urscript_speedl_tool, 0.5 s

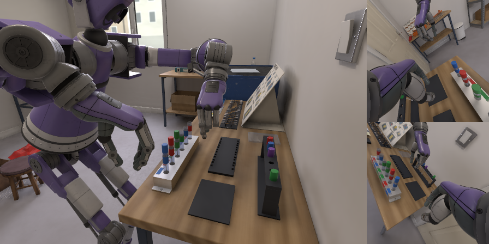R -110 206 332, 0 100 0, 98 0 19, 19, tips 15 30 125, 21 64 125, 4 64 125, -12 64 122. L 57 230 507, 0 100 -1, 26 1 97, 14, tips 15 -26 125, 16 -67 125, 7 -44 71, -10 -40 65. Base. Camera 1190, -1 37 93, 100 2 0

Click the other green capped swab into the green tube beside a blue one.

speedl(in_tool([0.000, 0.000, 0.000, 0.00, 0.00, 0.00]), a=5) # right
rq_move(203) # right
set_thumb([0.000, 0.000, 0.000]) # right
set_index([0.000, 0.000, 0.000]) # right
set_middle([0.000, 0.000, 0.000]) # right
set_ring([0.000, 0.000, 0.000]) # right
speedl(in_tool([-0.198, -0.096, 0.003, -0.01, 0.02, -0.72]), a=5) # left
rq_move(218) # left
set_thumb([0.000, 0.000, 0.000]) # left
set_index([0.000, 0.000, 0.000]) # left
set_middle([-0.001, 0.000, 0.004]) # left
set_ring([0.000, 0.000, 0.000]) # left
set_base([0.000, 0.000, 0.000])
